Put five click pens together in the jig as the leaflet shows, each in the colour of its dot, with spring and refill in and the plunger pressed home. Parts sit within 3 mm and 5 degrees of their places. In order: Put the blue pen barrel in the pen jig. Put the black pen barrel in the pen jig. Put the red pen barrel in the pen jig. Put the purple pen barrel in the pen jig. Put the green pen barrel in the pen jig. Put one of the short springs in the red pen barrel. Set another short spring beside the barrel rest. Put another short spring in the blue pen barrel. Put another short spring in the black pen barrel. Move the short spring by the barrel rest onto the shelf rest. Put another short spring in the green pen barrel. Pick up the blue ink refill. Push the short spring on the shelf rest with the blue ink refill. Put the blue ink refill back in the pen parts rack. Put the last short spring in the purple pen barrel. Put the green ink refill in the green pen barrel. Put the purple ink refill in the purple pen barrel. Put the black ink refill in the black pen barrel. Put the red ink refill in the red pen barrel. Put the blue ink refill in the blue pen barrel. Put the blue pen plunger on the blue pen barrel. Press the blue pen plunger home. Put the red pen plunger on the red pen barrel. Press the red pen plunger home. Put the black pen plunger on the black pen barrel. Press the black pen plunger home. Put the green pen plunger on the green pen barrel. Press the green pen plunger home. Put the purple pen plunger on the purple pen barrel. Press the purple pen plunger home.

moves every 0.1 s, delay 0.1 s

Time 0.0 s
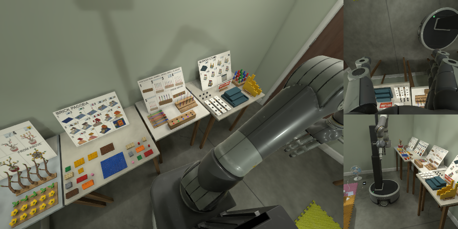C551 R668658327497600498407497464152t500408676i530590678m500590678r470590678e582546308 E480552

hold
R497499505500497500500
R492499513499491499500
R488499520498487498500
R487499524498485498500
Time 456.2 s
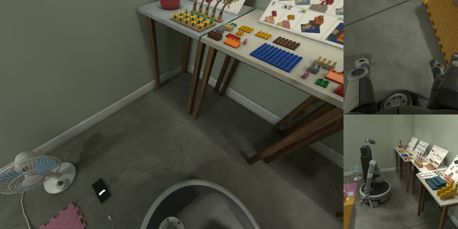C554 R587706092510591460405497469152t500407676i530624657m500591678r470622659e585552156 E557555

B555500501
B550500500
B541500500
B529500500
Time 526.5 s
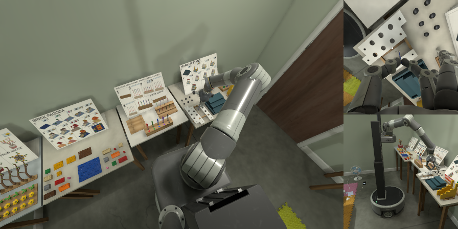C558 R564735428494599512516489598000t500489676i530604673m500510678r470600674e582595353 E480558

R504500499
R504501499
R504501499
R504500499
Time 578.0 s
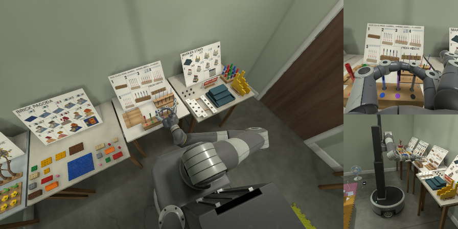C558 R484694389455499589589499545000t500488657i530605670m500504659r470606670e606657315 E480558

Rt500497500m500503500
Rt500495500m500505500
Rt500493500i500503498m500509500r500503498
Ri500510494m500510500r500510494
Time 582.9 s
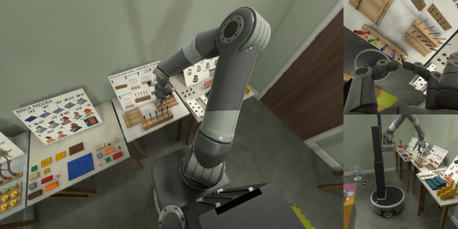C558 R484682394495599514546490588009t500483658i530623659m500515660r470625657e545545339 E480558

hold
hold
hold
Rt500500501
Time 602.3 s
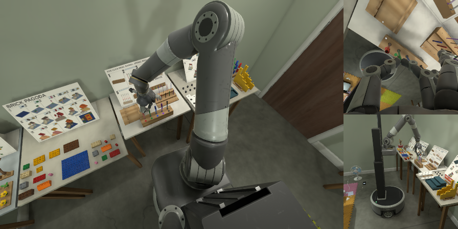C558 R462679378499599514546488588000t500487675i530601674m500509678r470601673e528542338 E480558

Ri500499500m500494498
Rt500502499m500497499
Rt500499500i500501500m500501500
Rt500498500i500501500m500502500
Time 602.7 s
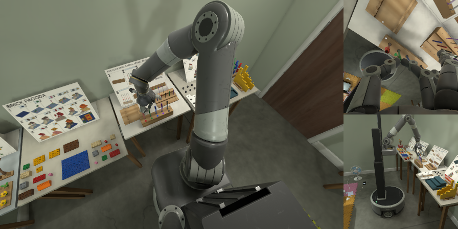C558 R462679378499599514546488588000t500487675i530600674m500510678r470601673e528542338 E480558

Rt500497500m500503500
Rt500496500m500504500
Ri500503498m500504500r500503498
Rt500497500i500513492r500513492
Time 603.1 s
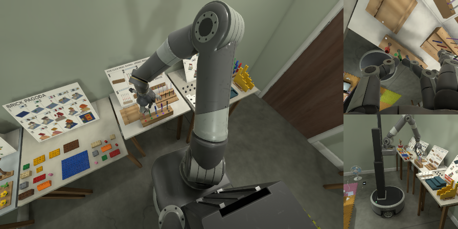C558 R462679378499599514546488588006t500484675i530601674m500513678r470601673e528542338 E480558

Ri500516490m500502500r500515491
Ri500516489r500514491
Ri500511491m500501500r500511492
Ri500508493r500509493
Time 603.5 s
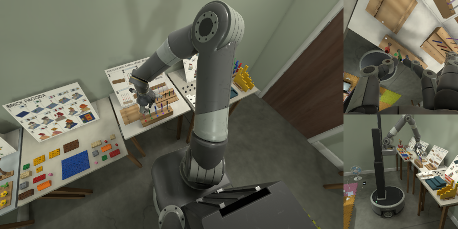C558 R462679378499599514546488588010t500482675i530618663m500516678r470616664e528542338 E480558

Rr500507495
hold
Rr500501499
Ri500501499
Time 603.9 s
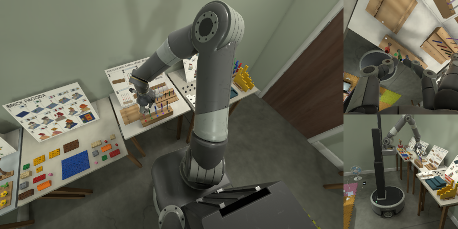C558 R462679378499599514546488588011t500482675i530624658m500516678r470624657e528542338 E480558

Rr500502498
Rr500504496
hold
hold
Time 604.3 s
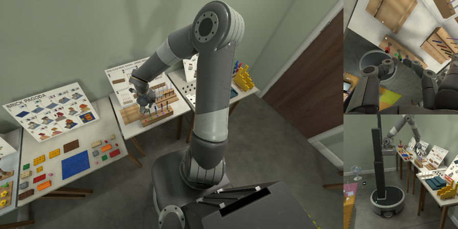C558 R462679378499599514546488588011t500482675i530624657m500516678r470622660e528542338 E480558

hold
R501492504
R502486510
R504486520
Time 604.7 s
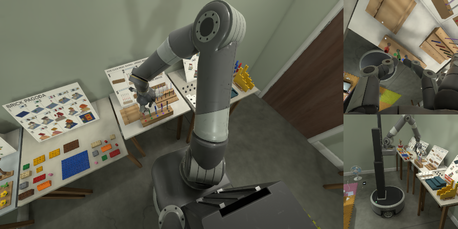C558 R462676379499599514546488588011t500482675i530625657m500516678r470622659e529541337 E480558

R506491529
R508496535
R508499537e509514515
R508501537
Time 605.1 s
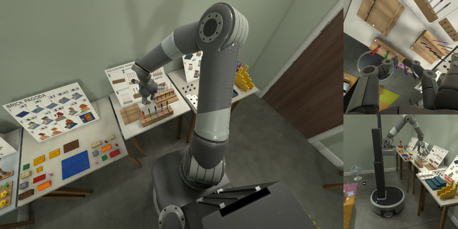C558 R465673392499599514546488588011t500482675i530625657m500516678r470622659e532543339 E480558

R508502538500500501500
R508504538
R510506538
R510506537
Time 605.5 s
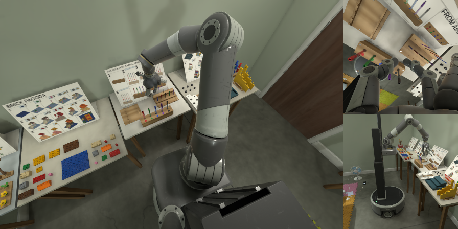C558 R469674409498599513546489588011t500482675i530625657m500516678r470622659e534550347 E480558

R509506537e503520516
R509508536
R510511533
R508512527
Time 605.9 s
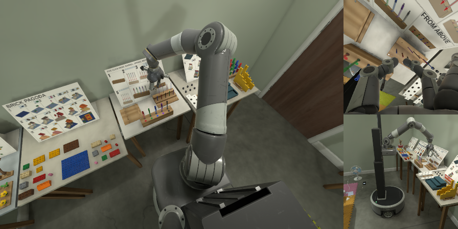C558 R473678425498599513546489588011t500482675i530625657m500516678r470622659e535559354 E480558

R505513521
R503513514
R502513508
R501508503
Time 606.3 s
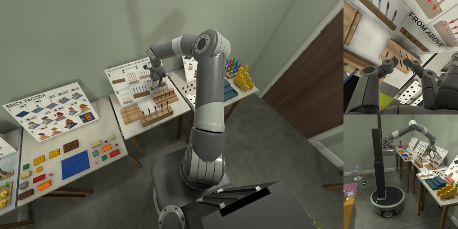C558 R475684433498599513546489588011t500482675i530625657m500516678r470622659e534567359 E480558

hold
hold
hold
hold
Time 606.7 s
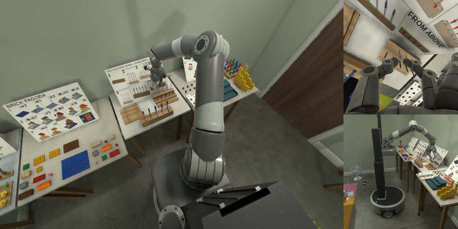C558 R475685433498599514546489588011t500482675i530625657m500516678r470622659e534568360 E480558

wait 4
R498503501
R497507502
R498509502
R500508501
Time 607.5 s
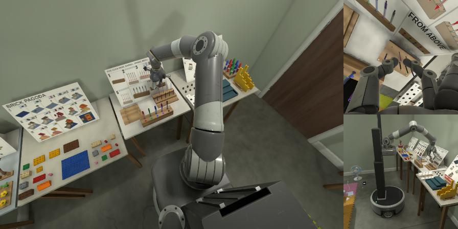C558 R474687434498599513546489588011t500482675i530625657m500516678r470622659e533569360 E480558

R500506501
R500505501
hold
hold
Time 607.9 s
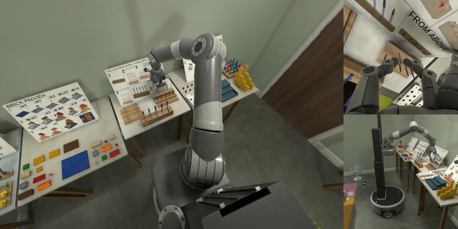C558 R474690434498599513546489588011t500482675i530625657m500516678r470622659e533571361 E480558

R500499500
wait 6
R501500499t500502500m500497500r500503497
R501500498t500504500m500495500
hold
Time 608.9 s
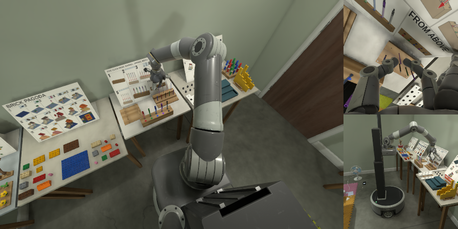C558 R474689434498599514546489588010t500482675i530625657m500516678r470622660e533571361 E480558

Rt500504500m500495500r500503497
Rt500504500m500495500
Rt500504500m500495500
Rt500499500m500498499
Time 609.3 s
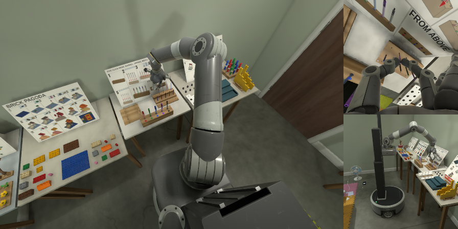C558 R474689434498599514546489588000t500487676i530625657m500510679r470621661e533570361 E480558

Rt500502499i500497503m500494497r500502498
Rt500504498i500493506m500492496r500498502
Rt500505498i500493506r500495504
Ri500492506r500494504
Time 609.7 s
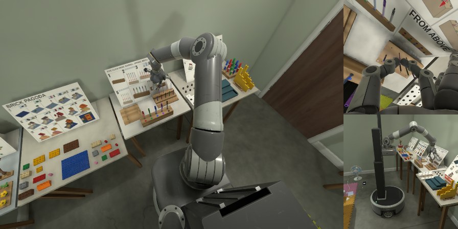C558 R474689434498599514546489588000t500486676i530621660m500509678r470619662e533570361 E480558

Ri500492506r500495504
Ri500492506r500494504
Ri500492505r500493505
Ri500492505r500496502
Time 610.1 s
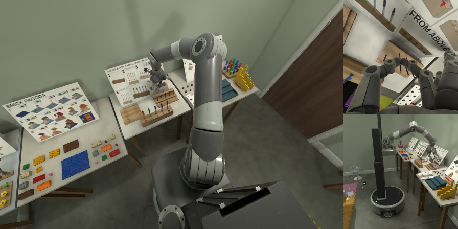C558 R474689434498599514546489588000t500487675i530611667m500509678r470611668e533570361 E480558

Ri500493504r500497502
Ri500493504r500497501
Rr500496502
hold
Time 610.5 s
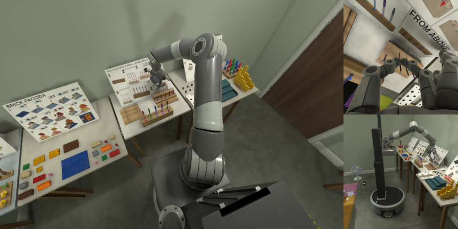C558 R474689434498599514546489588000t500487675i530604672m500509678r470607670e533570361 E480558

Ri500498501m500494498r500495503
hold
R500495500e504497501
R500487500e504489501
R501480500e501481500
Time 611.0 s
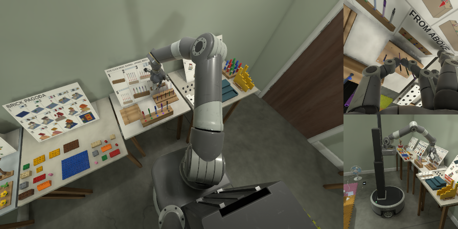C558 R474689434498599514546489588000t500487675i530600674m500509678r470601674e534571361 E480558

R500476500e500477499
R499475500e500477499
R500478500e500479500
R500485500e500482501
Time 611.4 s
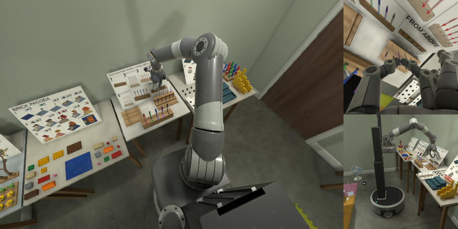C558 R475688434498599514546489588000t500487675i530600674m500509678r470600674e534570361 E480558

R500493500e500491502
Re500498501
hold
hold
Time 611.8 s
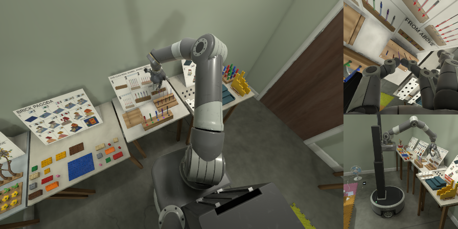C558 R475690434498599513546489588000t500487675i530600674m500509678r470600674e534571362 E480558

hold
R500493496
R501485493
R502478489
